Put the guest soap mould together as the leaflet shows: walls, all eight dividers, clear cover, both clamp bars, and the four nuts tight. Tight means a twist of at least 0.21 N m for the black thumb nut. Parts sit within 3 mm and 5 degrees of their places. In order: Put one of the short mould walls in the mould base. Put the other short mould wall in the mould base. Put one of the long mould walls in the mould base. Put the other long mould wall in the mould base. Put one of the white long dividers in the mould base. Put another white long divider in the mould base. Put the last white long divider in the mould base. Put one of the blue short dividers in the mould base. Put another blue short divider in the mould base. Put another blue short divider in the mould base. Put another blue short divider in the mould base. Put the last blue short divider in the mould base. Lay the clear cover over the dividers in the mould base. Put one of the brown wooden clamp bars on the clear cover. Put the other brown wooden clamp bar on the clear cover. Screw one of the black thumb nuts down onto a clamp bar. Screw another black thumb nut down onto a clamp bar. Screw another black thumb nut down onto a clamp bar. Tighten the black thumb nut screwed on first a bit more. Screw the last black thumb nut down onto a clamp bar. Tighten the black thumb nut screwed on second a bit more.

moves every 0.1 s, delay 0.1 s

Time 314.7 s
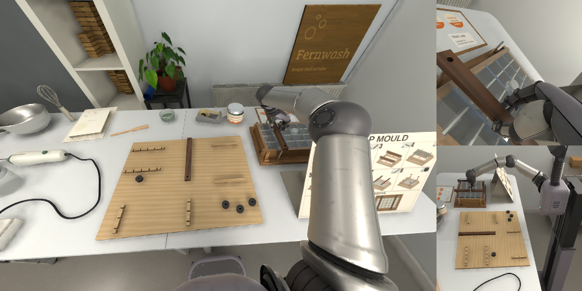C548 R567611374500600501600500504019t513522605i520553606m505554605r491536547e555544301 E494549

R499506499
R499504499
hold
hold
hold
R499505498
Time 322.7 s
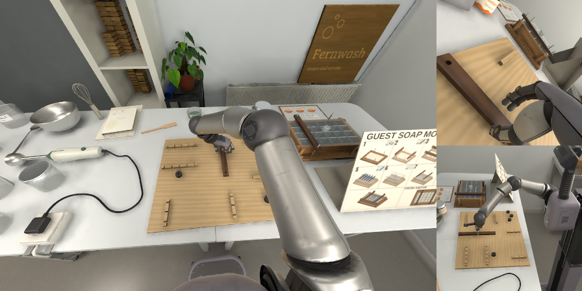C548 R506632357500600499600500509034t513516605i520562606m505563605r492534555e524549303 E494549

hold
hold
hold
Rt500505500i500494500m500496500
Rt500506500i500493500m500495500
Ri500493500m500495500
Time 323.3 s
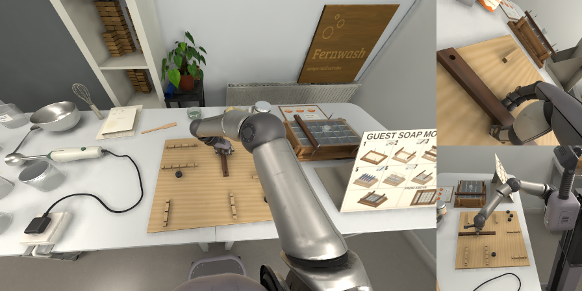C548 R506635357500600500600500509033t513517605i520561606m505562605r492534555e523552304 E494549

Rt500505500i500493500m500495500
Rt500505500i500493500m500495500
Rt500500499i500498499m500495500
Rm500495500
Rt501509498i499493498m500498499
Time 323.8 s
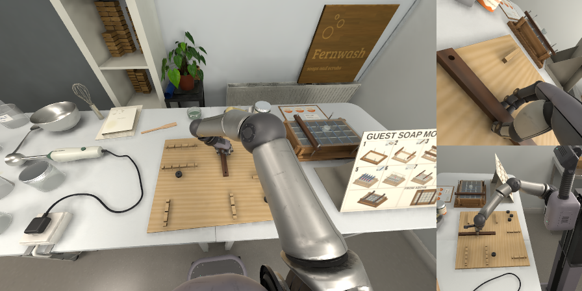C548 R506634357500600500600500509021t513521605i521554607m505555606r492534555e523552304 E494549

R499497500t501518496i498490498m500496498r500500498
R499487500t502524493i498488497m500494496
R500475500t502522493i498488496m500492496r500500497
R500460499t503520494i498487496
R501450498r500500498
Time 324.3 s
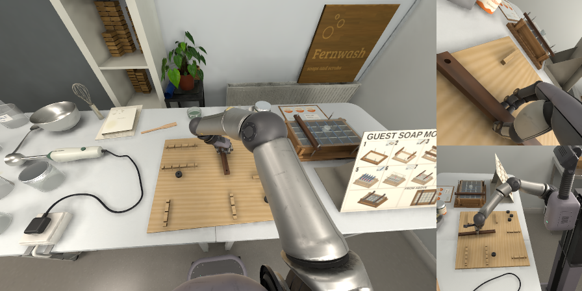C548 R506631357500600500600500509019t512523604i520554606m505555605r492534553e524550303 E494549

R506444499r500500498
R513446501e512471487
R529457505r500500498
R542471507500501500500
R545485507r500500498
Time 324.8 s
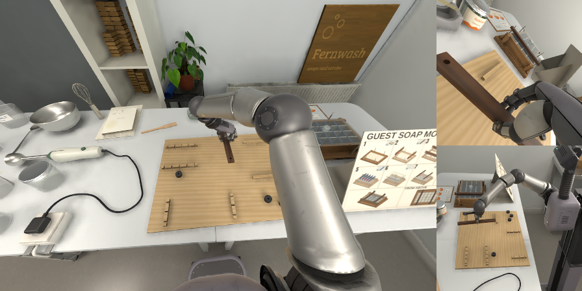C548 R510610358500600500600500510019t512522605i520553606m506554605r492534550e529538299 E494549

R538494506
R523498504
R510499501500501499500r500501499
hold
hold
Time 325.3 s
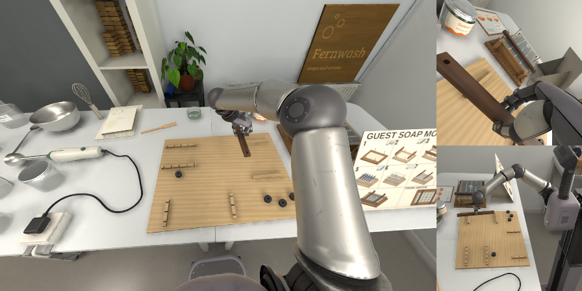C548 R524606361500600500600500508019t512523605i520553606m506554605r492534548e538535298 E494549

hold
Rt504520494r500501499 B500497500
B500489500
B500478500
B501466500
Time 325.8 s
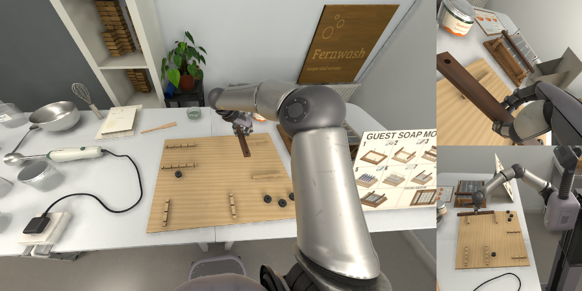C548 R525606361501600500600499508019t513522605i520553606m506554605r492536547e539535298 E494549

B501454500
B501445500
B501438500
B501434500
B501431500
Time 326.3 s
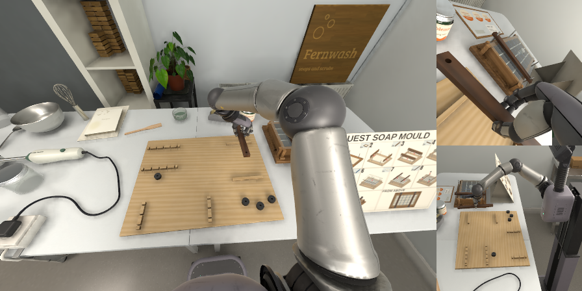C548 R524606361501600499600500508019t513522605i520553606m506554605r492536547e538535298 E494549

B501430500
B502432500
B501437500
B501443499
B501451499
